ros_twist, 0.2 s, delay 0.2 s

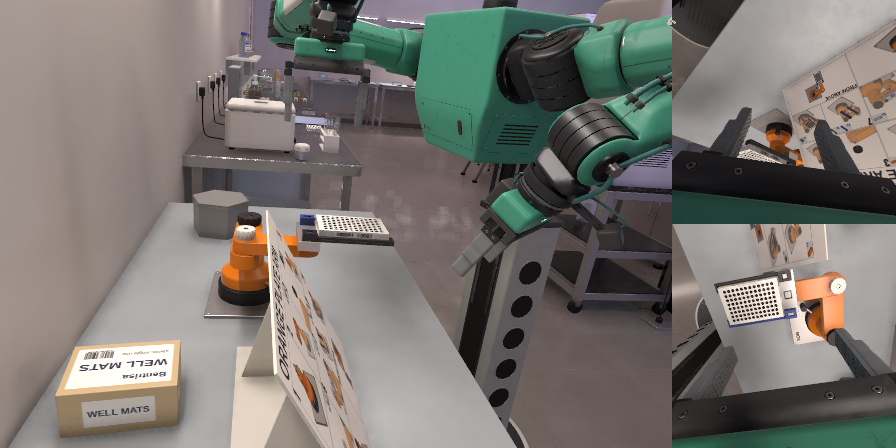R 477 185 413, 1 0 -100, 98 -17 1, 109. L 316 458 266, 23 -44 -87, 88 48 -1, 70. Base. Camera 704 977 515, -30 -89 -34, -95 29 9

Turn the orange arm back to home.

finished: true
